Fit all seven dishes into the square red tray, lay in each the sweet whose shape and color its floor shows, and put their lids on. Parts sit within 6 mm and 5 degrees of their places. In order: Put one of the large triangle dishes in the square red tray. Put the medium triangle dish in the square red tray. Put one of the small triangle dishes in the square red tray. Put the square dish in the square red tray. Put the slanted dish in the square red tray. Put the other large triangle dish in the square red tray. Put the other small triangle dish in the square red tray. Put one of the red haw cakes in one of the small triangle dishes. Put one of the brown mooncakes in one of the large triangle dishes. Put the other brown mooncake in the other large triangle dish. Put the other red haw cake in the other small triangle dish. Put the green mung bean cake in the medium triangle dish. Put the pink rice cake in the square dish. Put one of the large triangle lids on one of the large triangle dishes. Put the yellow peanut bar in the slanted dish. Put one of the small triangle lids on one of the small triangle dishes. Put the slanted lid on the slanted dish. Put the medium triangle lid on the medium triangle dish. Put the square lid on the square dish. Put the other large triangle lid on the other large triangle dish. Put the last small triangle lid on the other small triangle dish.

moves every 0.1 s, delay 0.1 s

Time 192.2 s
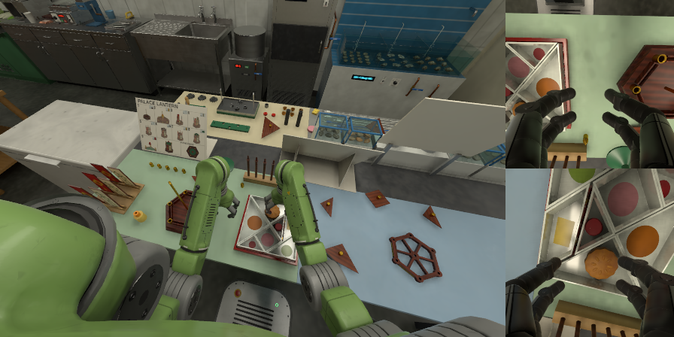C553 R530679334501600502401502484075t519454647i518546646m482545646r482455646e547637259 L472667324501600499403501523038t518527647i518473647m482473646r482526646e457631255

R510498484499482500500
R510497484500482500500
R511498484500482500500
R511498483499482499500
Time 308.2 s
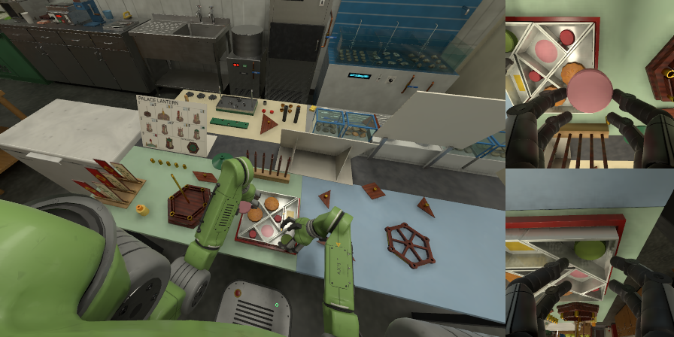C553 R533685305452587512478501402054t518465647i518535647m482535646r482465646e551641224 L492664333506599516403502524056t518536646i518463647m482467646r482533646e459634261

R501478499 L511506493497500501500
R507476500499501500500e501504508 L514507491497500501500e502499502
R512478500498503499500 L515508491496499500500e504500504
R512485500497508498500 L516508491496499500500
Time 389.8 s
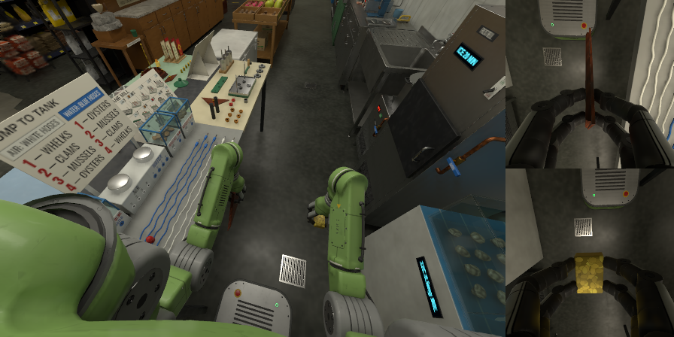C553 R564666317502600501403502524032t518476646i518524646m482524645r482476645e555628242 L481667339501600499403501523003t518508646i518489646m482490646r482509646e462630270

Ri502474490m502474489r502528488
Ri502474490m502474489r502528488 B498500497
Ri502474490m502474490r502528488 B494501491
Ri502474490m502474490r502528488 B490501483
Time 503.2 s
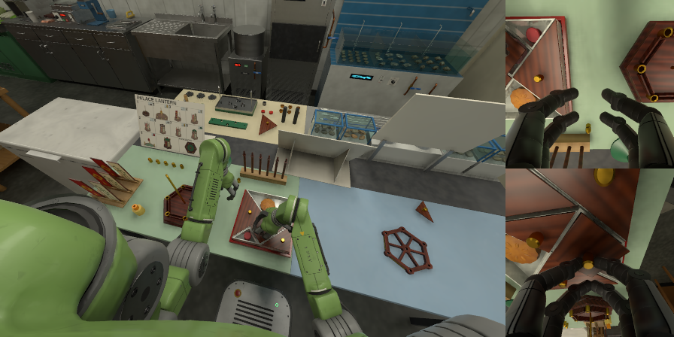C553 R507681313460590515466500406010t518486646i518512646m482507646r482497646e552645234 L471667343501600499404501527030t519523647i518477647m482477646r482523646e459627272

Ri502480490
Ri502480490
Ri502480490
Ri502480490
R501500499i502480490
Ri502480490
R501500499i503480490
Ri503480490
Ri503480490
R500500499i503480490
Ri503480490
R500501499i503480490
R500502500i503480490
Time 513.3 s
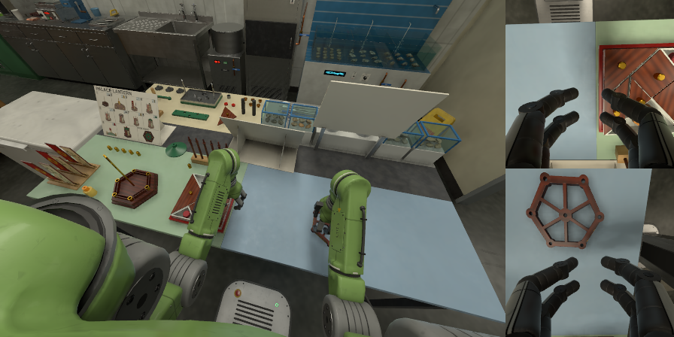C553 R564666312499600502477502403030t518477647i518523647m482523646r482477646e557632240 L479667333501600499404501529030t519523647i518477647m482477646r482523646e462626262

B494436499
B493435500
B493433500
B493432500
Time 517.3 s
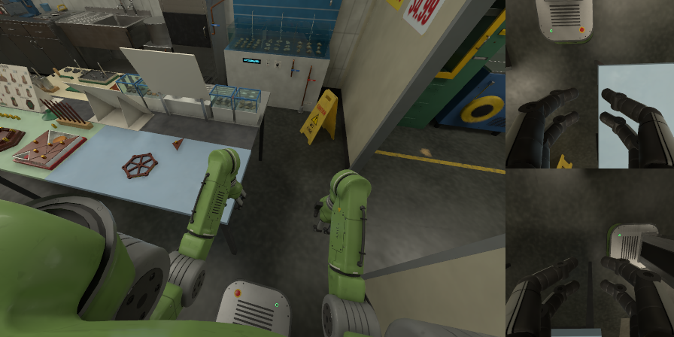C553 R564666312498600502477502403030t518477647i518523647m482523646r482477646e555632242 L478667333501600499404501529030t519523647i518477647m482477646r482523646e460626263

B497474500
B498477500
B498480500
B498482500
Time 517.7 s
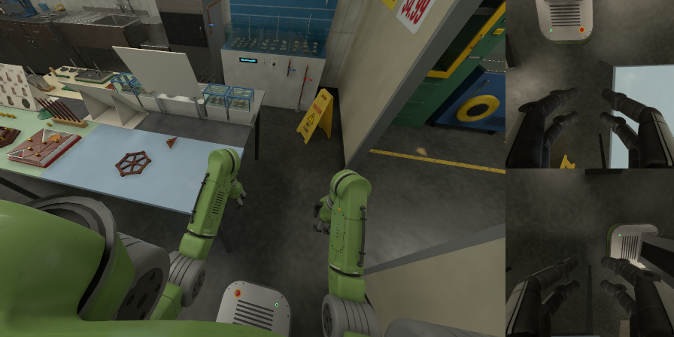C553 R564666312498600502477502403030t518477647i518523647m482523646r482477646e554632242 L478667333501600499404501529030t519523647i518477647m482477646r482523646e459626263

B499485500
B499489500
B499492500
B499495500
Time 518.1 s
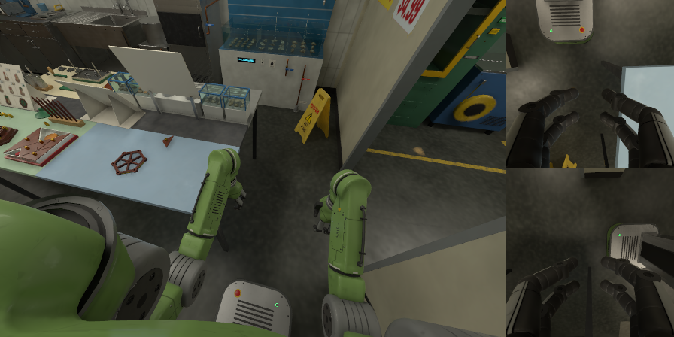C553 R564666312498600502477502403030t518477647i518523647m482523646r482477646e554632242 L478667333501600499404501529030t519523647i518477647m482477646r482523646e458626263

hold
hold
hold
hold
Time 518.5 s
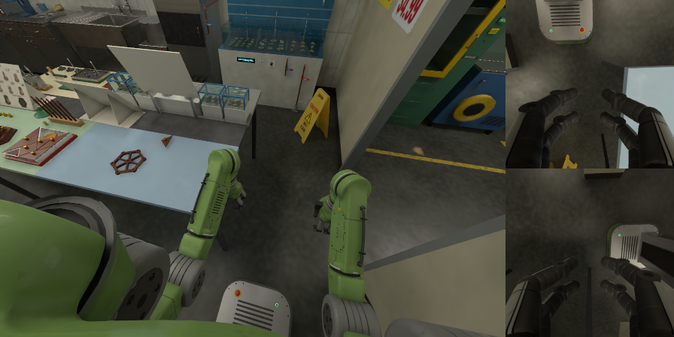C553 R564666312499600502477502403030t518477647i518523647m482523646r482477646e554632242 L479667333501600499404501529030t519523647i518477647m482477646r482523646e459626263

B502500500
B505500500
B508500500
B510500500
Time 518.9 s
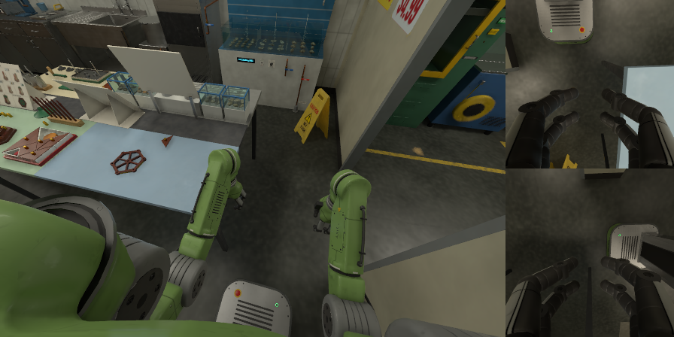C553 R564665312499600502477502403030t518477647i518523647m482523646r482477646e554632243 L479667334501600499404501529030t519523647i518477647m482477646r482523646e459626264

B512499500
B515499500
B517500500
B520500500
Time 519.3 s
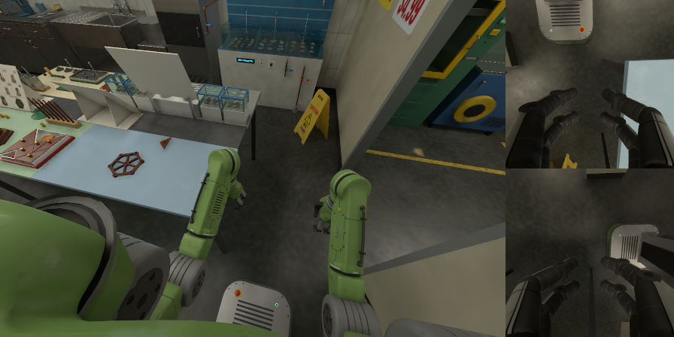C553 R564666312499600502477502403030t518477647i518523647m482523646r482477646e554632243 L479667333501600499404501529030t519523647i518477647m482477646r482523646e459626264

B522500500
B525500500
B527500500
B529499501
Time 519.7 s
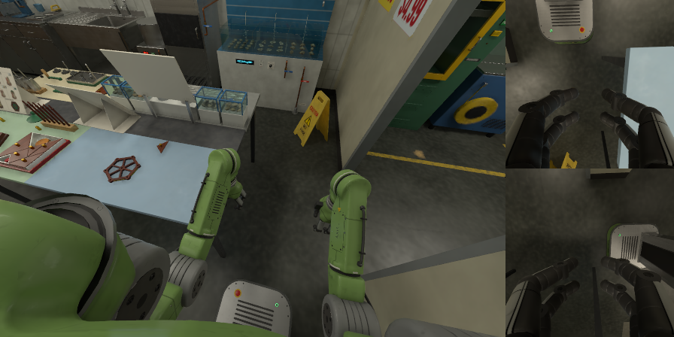C553 R564666312499600502477502403030t518477647i518523647m482523646r482477646e555632244 L479667333501600499404501529030t519523647i518477647m482477646r482523646e459626265

B531499501
B534500500
B536500500
B538499500
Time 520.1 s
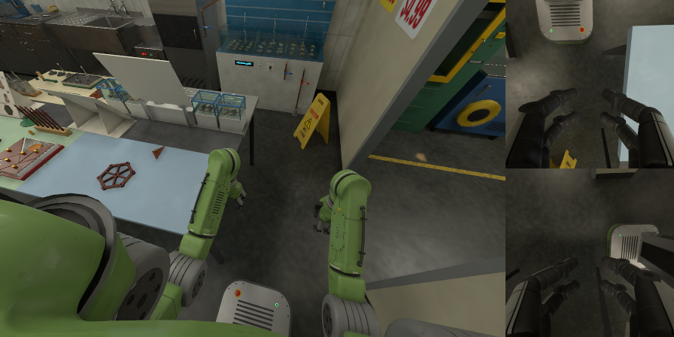C553 R564666312499600502477502403030t518477647i518523647m482523646r482477646e554632244 L479667333501600499404501529030t519523647i518477647m482477646r482523646e459626266

B540499500
B543500500
B544500500
B546499500
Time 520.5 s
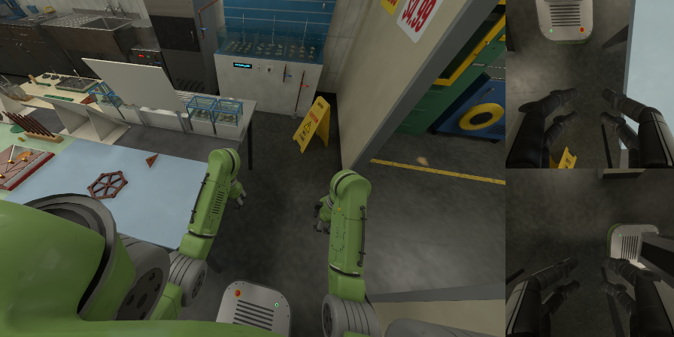C553 R564666312499600502477502403030t518477647i518523647m482523646r482477646e555632245 L479667333501600499404501529030t519523647i518477647m482477646r482523646e459626266

B548499501
B550499501
B551499500
B553499500
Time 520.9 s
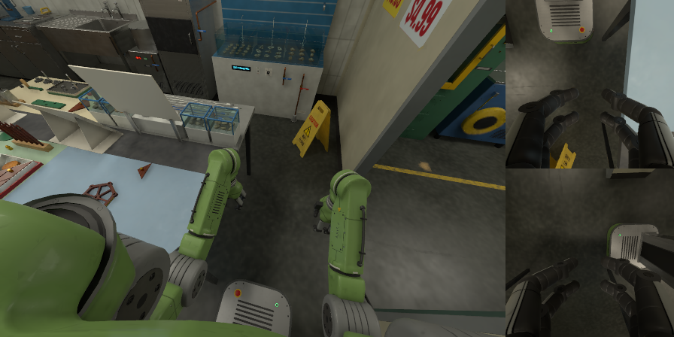C553 R564666312499600502477502403030t518477647i518523647m482523646r482477646e555632245 L479667333501600499404501529030t519523647i518477647m482477646r482523646e460626266

B555500500
B556500500
B557499500
B558499501
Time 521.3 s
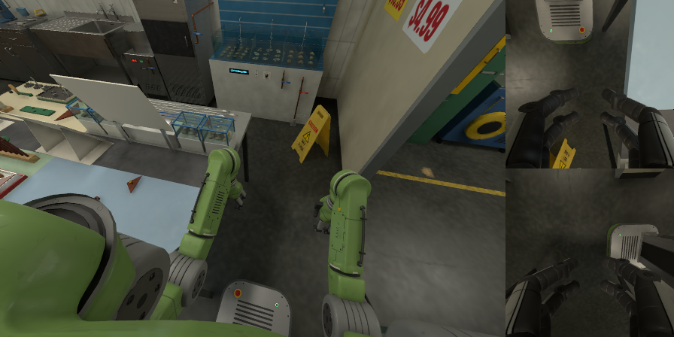C553 R564666312499600502477502403030t518477647i518523647m482523646r482477646e555632245 L479667333501600499404501529030t519523647i518477647m482477646r482523646e460626266

B560499501
B561499500
B562499500
B563500500
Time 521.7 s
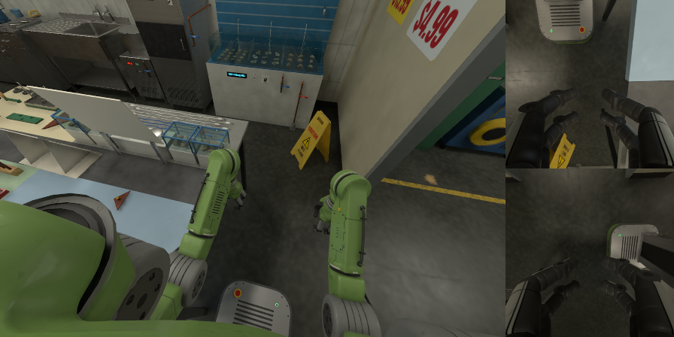C553 R564666312499600502477502403030t518477647i518523647m482523646r482477646e555632245 L479667333501600499404501529030t519523647i518477647m482477646r482523646e460626266

B564500501
B565499501
B565499500
B565499500
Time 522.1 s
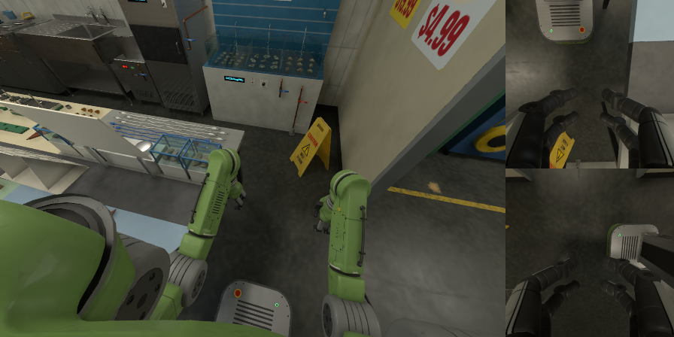C553 R564666312499600502477502403030t518477647i518523647m482523646r482477646e555632245 L479667333501600499404501529030t519523647i518477647m482477646r482523646e460626266

B566499500
B567499501
B567499500
B567499500
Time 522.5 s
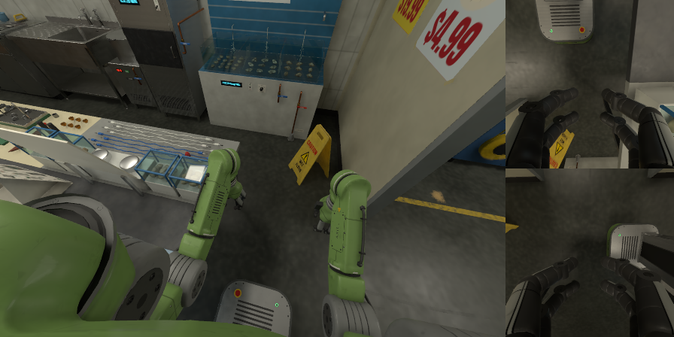C553 R564666312499600502477502403030t518477647i518523647m482523646r482477646e555632245 L479667333501600499404501529030t519523647i518477647m482477646r482523646e460626267

B567499500
B567499501
B567499501
B567499500
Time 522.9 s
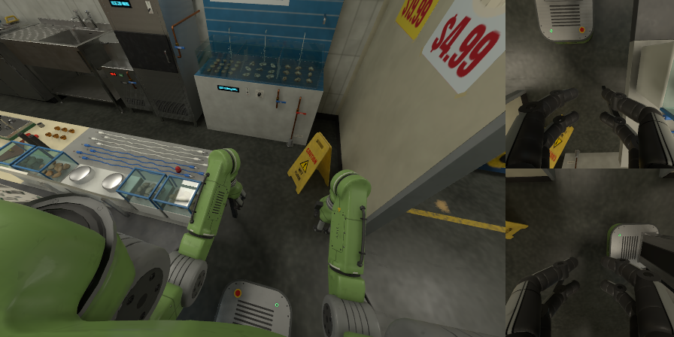C553 R564666312499600502477502403030t518477647i518523647m482523646r482477646e555632245 L479667333501600499404501529030t519523647i518477647m482477646r482523646e460626266

B567499500
B567499500
B566500501
B565500501
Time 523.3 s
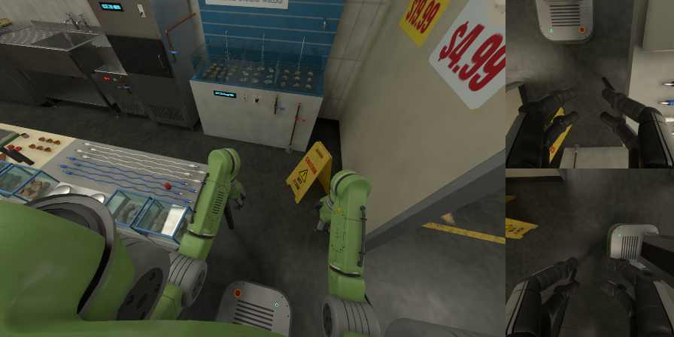C553 R564666312499600502477502403030t518477647i518523647m482523646r482477646e555632245 L479667333501600499404501529030t519523647i518477647m482477646r482523646e460626266

B564499501
B564499500
B563499500
B562499500
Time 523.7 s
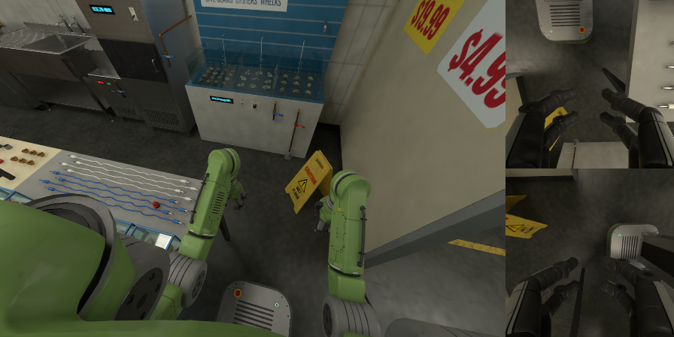C553 R564666312499600502477502403030t518477647i518523647m482523646r482477646e554632242 L479667333501600499404501529030t519523647i518477647m482477646r482523646e459626263

B560499500
B560499500
B558499501
B558499501
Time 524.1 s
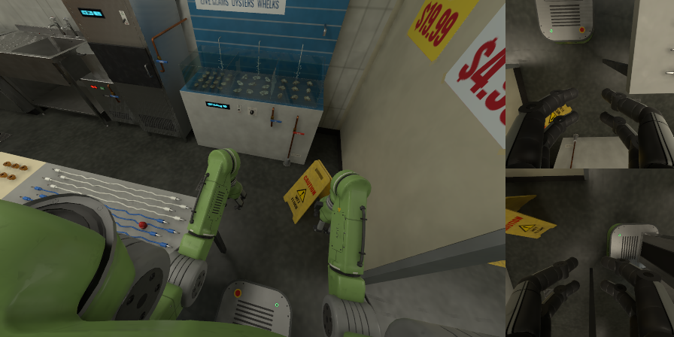C553 R564666312499600502477502403030t518477647i518523647m482523646r482477646e555632245 L479667333501600499404501529030t519523647i518477647m482477646r482523646e459626266

B556500500
B554500500
B552499500
B551499500
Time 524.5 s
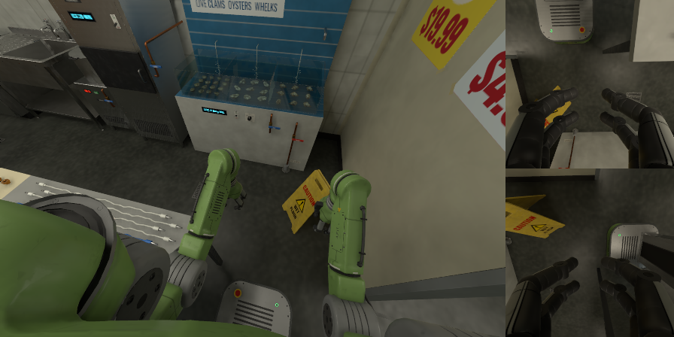C553 R564666312499600502477502403030t518477647i518523647m482523646r482477646e555632244 L479667333501600499404501529030t519523647i518477647m482477646r482523646e459626265

B550499500
B548500501
B547499501
B544499500
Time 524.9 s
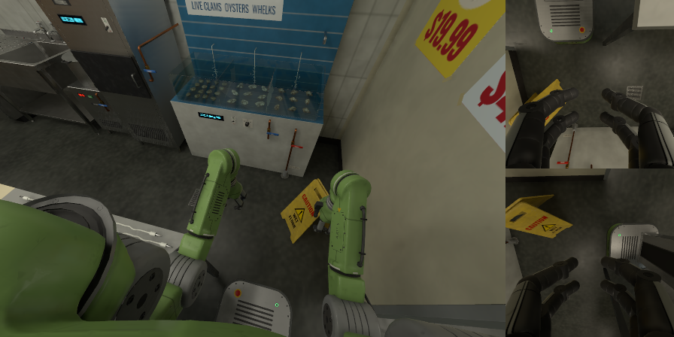C553 R564666312499600502477502403030t518477647i518523647m482523646r482477646e554632244 L478667333501600499404501529030t519523647i518477647m482477646r482523646e459626265

B542499500
B540500500
B538500500
B536500500
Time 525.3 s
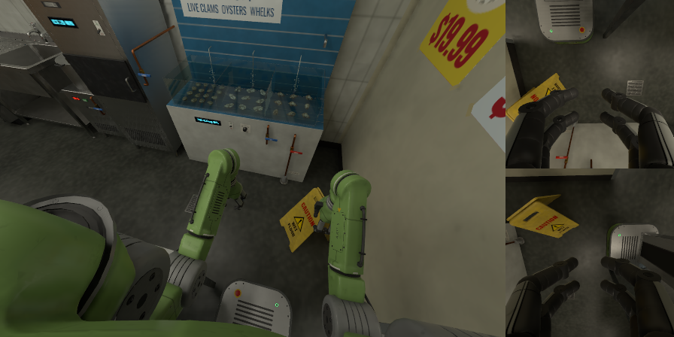C553 R564666311499600502477502403030t518477647i518523647m482523646r482477646e554632241 L479667333501600499404501529030t519523647i518477647m482477646r482523646e459626262

B534500500
B532499500
B529499500
B527500501
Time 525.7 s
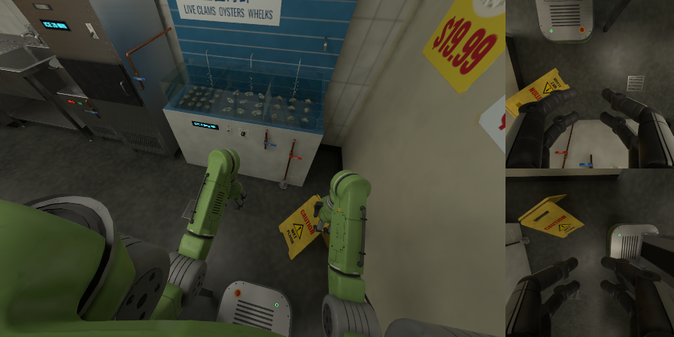C553 R564666312499600502477502403030t518477647i518523647m482523646r482477646e555632243 L479667333501600499404501529030t519523647i518477647m482477646r482523646e459626264

B524500501
B522500500
B520500500
B518500500
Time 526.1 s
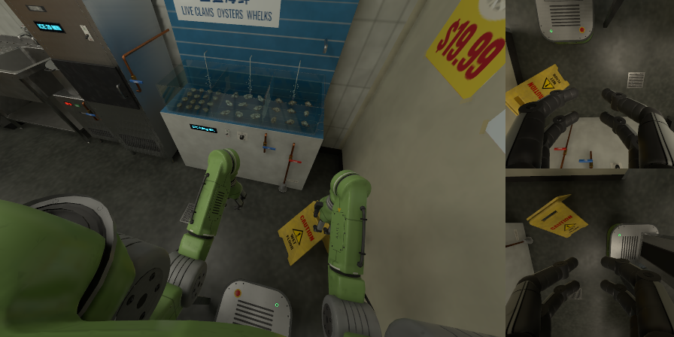C553 R564666312499600502477502403030t518477647i518523647m482523646r482477646e554632242 L479667333501600499404501529030t519523647i518477647m482477646r482523646e459626263

B515499500
B512499500
B510500500
B507500500
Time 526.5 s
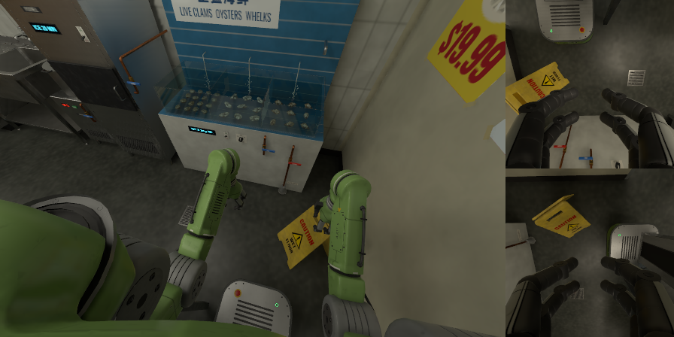C553 R564666311499600502477502403030t518477647i518523647m482523646r482477646e554632241 L479667333501600499404501529030t519523647i518477647m482477646r482523646e459626263

B505500500
hold
hold
hold
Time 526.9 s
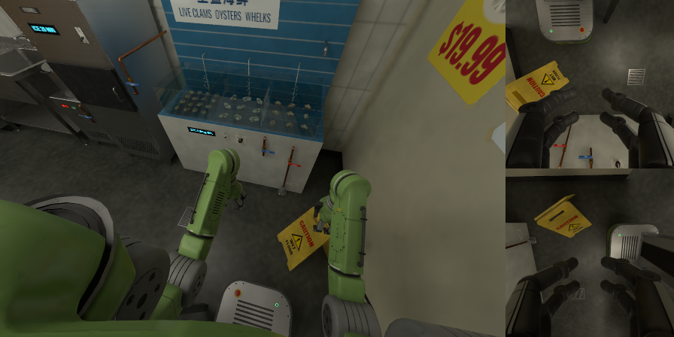C553 R564666312499600502477502403030t518477647i518523647m482523646r482477646e554632241 L479667333501600499404501529030t519523647i518477647m482477646r482523646e459626263

hold
B502500503
B505500508
B509500515
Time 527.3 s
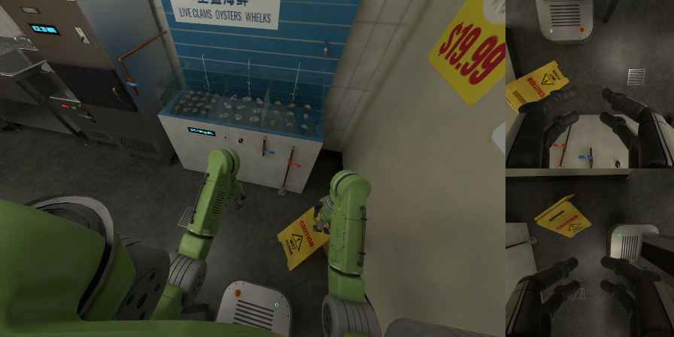C553 R564666312499600502477502403030t518477647i518523647m482523646r482477646e554632242 L479667333501600499404501529030t519523647i518477647m482477646r482523646e459626263

B513500522
B518500529
B522500536
B525500542
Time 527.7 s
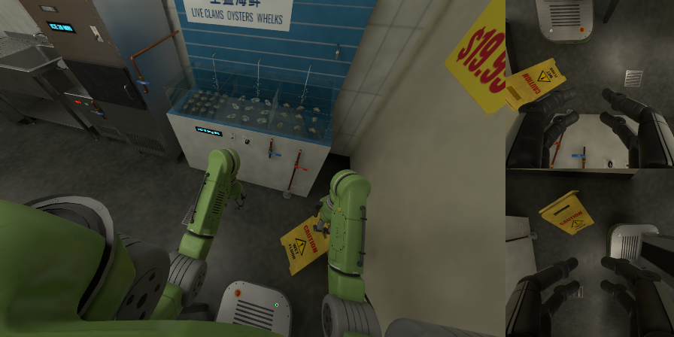C553 R564665312499600502477502403030t518477647i518523647m482523646r482477646e554632245 L479667334501600500404501529030t519523647i518477647m482477646r482523646e459626264

B529501549
B532501554
B536501560
B539501565
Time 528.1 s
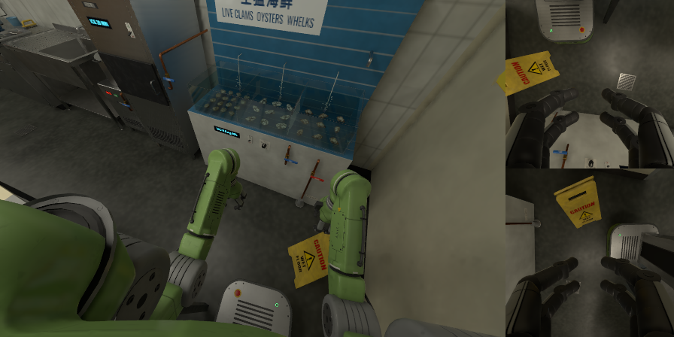C553 R564666312499600502477502403030t518477647i518523647m482523646r482477646e554632246 L479667333501600499404501529030t519523647i518477647m482477646r482523646e458626265

B542502569
B544502573
B546502577
B548502581
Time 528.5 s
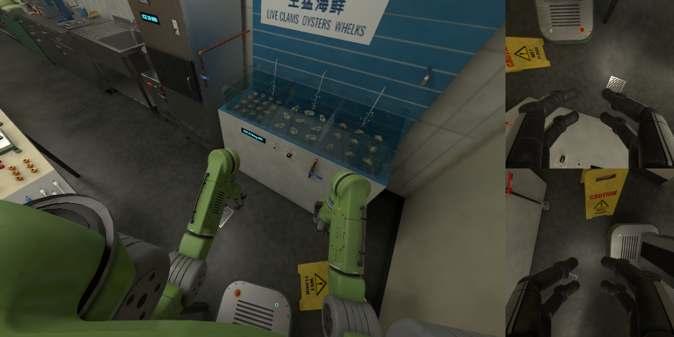C553 R564666312498600502477502403030t518477647i518523647m482523646r482477646e554632246 L478667333501600499404501529030t519523647i518477647m482477646r482523646e458626265

B549503583
B551503585
B551503586
B552503587
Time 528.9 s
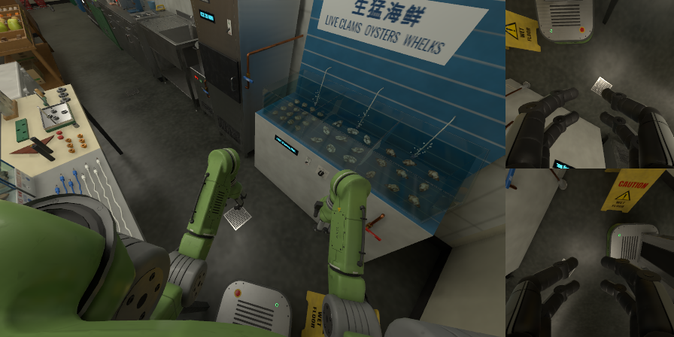C553 R564666312498600502477502403030t518477647i518523647m482523646r482477646e554632246 L478667333501600499404501529030t519523647i518477647m482477646r482523646e458626265

B552503588
B552503587
B552503586
B551503585
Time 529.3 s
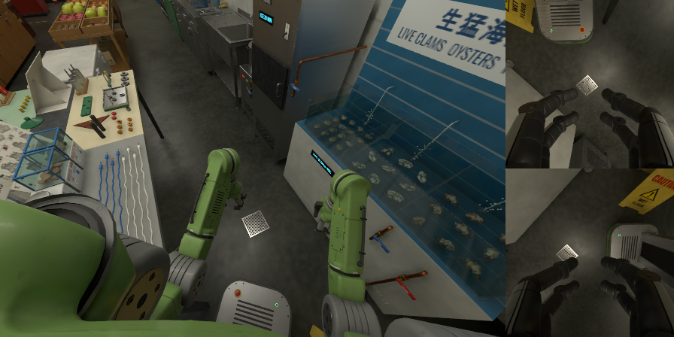C553 R564666312498600502477502403030t518477647i518523647m482523646r482477646e553632246 L478667333501600499404501529030t519523647i518477647m482477646r482523646e458626264

B549503583
B548503581
B547502578
B544502574
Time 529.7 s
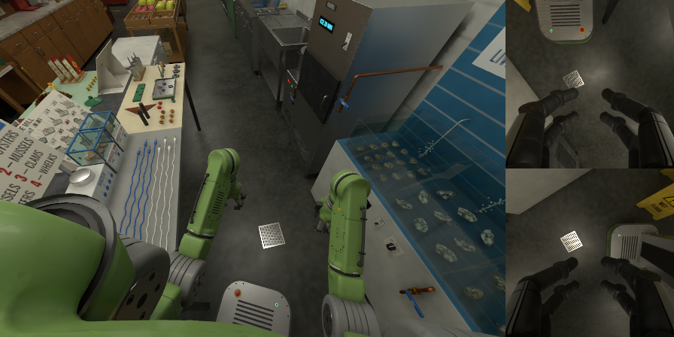C553 R564666312499600502477502403030t518477647i518523647m482523646r482477646e554632245 L478667333501600499404501529030t519523647i518477647m482477646r482523646e458626264

B541502569
B539501565
B536501560
B533501555
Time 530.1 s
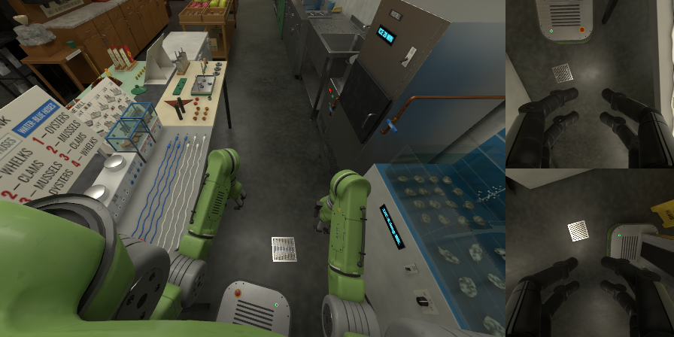C553 R564666311499600502477502403030t518477647i518523647m482523646r482477646e554632244 L479667333501600499404501529030t519523647i518477647m482477646r482523646e458626263

B529501549
B525500543
B521500537
B518500530
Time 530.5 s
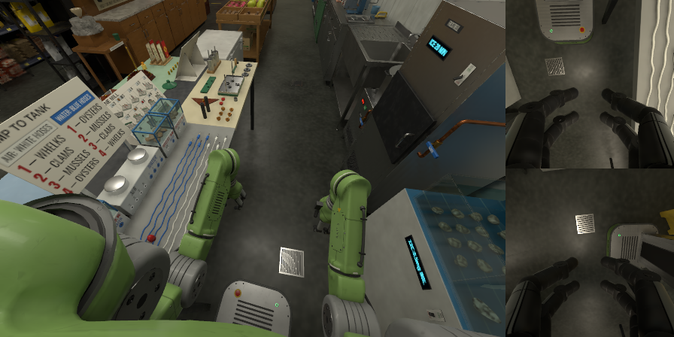C553 R564666311499600502477502403030t518477647i518523647m482523646r482477646e554632242 L479667333501600499404501529030t519523647i518477647m482477646r482523646e458626262

B514500523
B510500516
B505500509
hold
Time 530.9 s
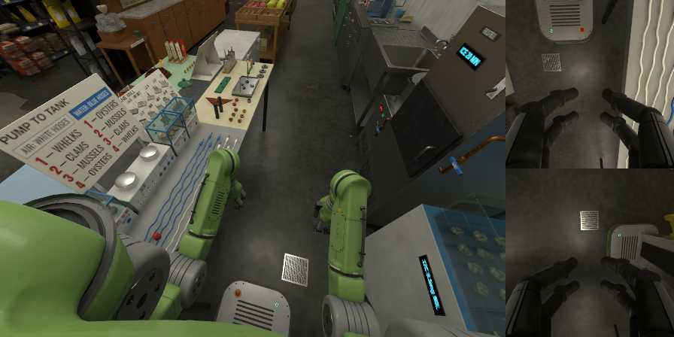C553 R564666311499600502477502403030t518477647i518523647m482523646r482477646e554632241 L479667333501600499404501529030t519523647i518477647m482477646r482523646e459626262

hold
hold
hold
hold
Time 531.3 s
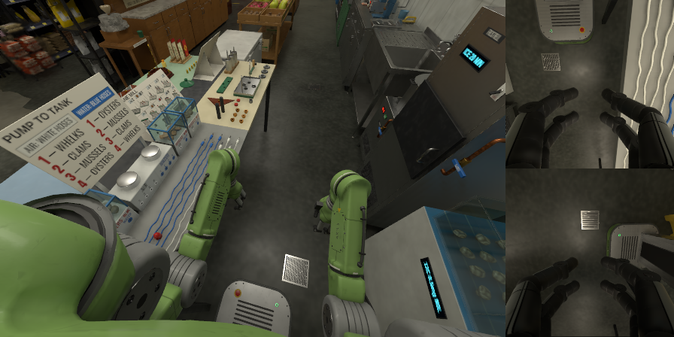C553 R564665312499600502477502403030t518477647i518523647m482523646r482477646e554632242 L479667333501600499404501529030t519523647i518477647m482477646r482523646e459626263

hold
hold
B502498502
B506495506
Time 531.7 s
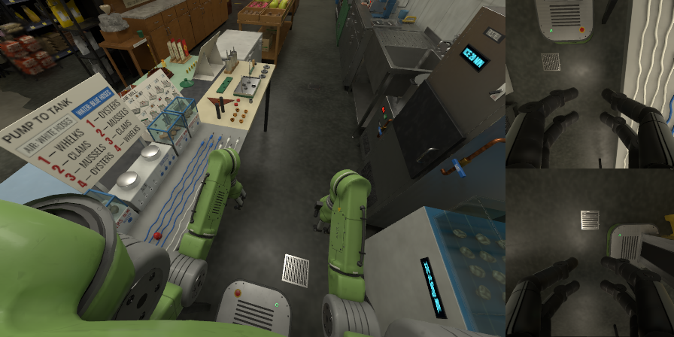C553 R564666312499600502477502403030t518477647i518523647m482523646r482477646e554632242 L479667333501600499404501529030t519523647i518477647m482477646r482523646e459626263

B509492509
B512489512
B515486514
B518483518
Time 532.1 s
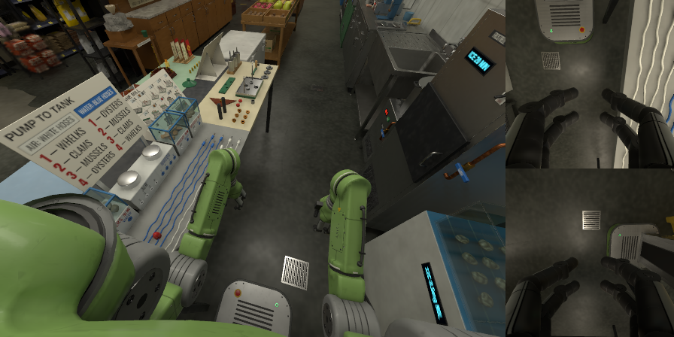C553 R564665312499600502477502403030t518477647i518523647m482523646r482477646e555632243 L479667333501600499404501529030t519523647i518477647m482477646r482523646e460626264

B521481521
B524479524
B527476526
B530474529
